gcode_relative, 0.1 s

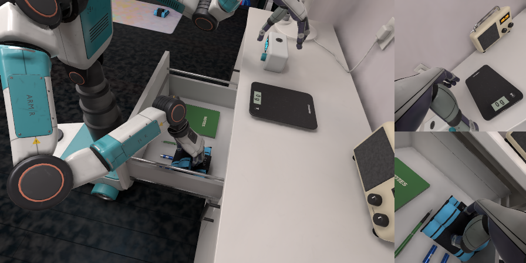R 423 -177 84, -22 0 -98, 98 0 -22, 34, tips 16 28 122, 21 78 123, 4 77 123, -12 90 121, -27 78 107. L 622 56 419, 0 0 -100, -100 0 0, 93, tips 15 10 122, 21 -103 119, 4 -105 123, -13 -106 119, -28 -101 98. Camera 471 -587 738, -4 61 -79, 97 20 11

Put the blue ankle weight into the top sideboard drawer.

T1 G91 G1 X0.0 Y0.0 Z0.0 A0.0 B0.0 C0.0 S34.5
T1 M100 (ring) 0.1 1.1 -0.1
